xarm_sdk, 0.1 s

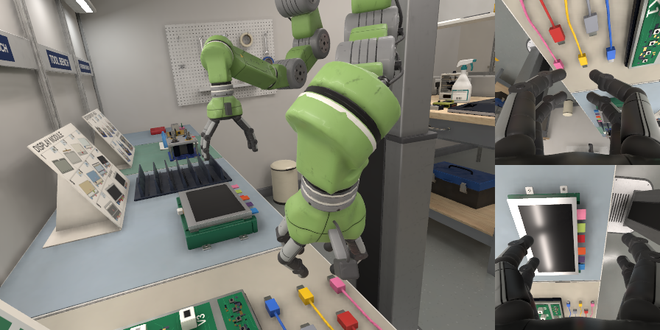R 391 13 166, 0 0 -100, -99 -10 0, 121, tips 18 -68 147, 18 69 146, -18 69 147, -18 -68 147. L 339 459 99, -9 -44 -90, 98 -21 0, 31, tips 18 23 146, 18 -23 146, -18 -23 146, -18 22 146. Base. Camera 494 805 371, -18 -94 -30, -97 22 -10
right.set_servo_cartesian([390.7, 13.3, 165.8, -179.9, 0.0, -84.2])
right.set_gripper_position(814)
right.move_thumb(18.5, -68.0, 146.5)
right.move_index(18.4, 68.7, 146.5)
right.move_middle(-18.4, 69.0, 146.8)
right.move_ring(-18.4, -68.2, 146.9)
left.set_servo_cartesian([339.1, 459.2, 98.8, 179.8, 26.4, 77.9])
left.set_gripper_position(207)
left.move_thumb(18.3, 23.2, 146.5)
left.move_index(18.4, -23.4, 146.2)
left.move_middle(-18.4, -23.2, 146.1)
left.move_ring(-18.4, 22.2, 146.1)
base.move(0.0, 0.0, 0.0)

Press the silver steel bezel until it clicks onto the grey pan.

finish()
